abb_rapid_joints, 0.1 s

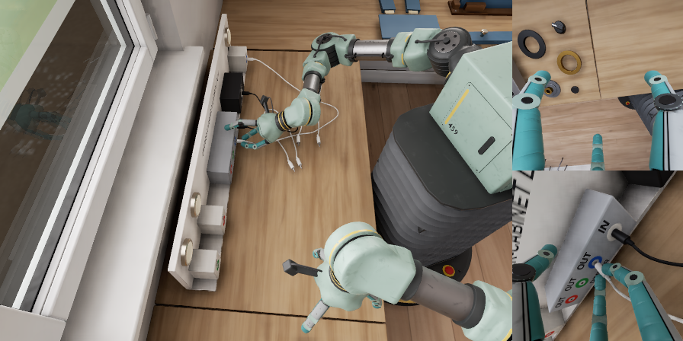R joints 54 50 -67 115 47 -102 -67, 599 -323 778, 74 -29 -60, -56 22 -80, 52, tips 0 -73 147, 11 9 149, -9 10 150. L joints 115 35 -102 76 -112 120 -90, 561 242 991, 0 0 -100, 0 -100 0, 142, tips 0 82 147, 71 -41 147, -71 -41 147. Torso joints 232. Base. Camera 716 338 1690, -11 -50 -86, -96 29 -4
T_ROB_R: MoveAbsJ [54.1,50.2,-67.2,114.6,46.7,-101.8,-66.8], vmax, fine, tool0;
T_ROB_R: g_MoveTo 51.8;
T_ROB_R: Set_thumb [0.0,-72.9,146.6];
T_ROB_R: Set_index [11.4,9.4,149.3];
T_ROB_R: Set_middle [-9.4,10.5,150.0];
T_ROB_L: MoveAbsJ [115.0,34.7,-102.1,76.5,-111.7,119.9,-90.0], vmax, fine, tool0;
T_ROB_L: g_MoveTo 142.1;
T_ROB_L: Set_thumb [0.0,82.0,146.6];
T_ROB_L: Set_index [71.1,-41.0,146.5];
T_ROB_L: Set_middle [-71.1,-41.1,146.5];
Set_torso [231.9];
Set_base [0.0,0.0,0.0];

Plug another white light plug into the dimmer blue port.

T_ROB_R: MoveAbsJ [54.1,50.2,-67.3,114.4,46.5,-101.6,-67.0], vmax, fine, tool0;
T_ROB_R: g_MoveTo 36.6;
T_ROB_R: Set_thumb [0.0,-72.7,147.0];
T_ROB_R: Set_index [-4.9,6.8,142.1];
T_ROB_R: Set_middle [6.7,7.6,142.6];
T_ROB_L: MoveAbsJ [114.9,34.7,-102.1,76.4,-111.7,119.9,-90.1], vmax, fine, tool0;
Set_base [0.2,0.0,0.0];
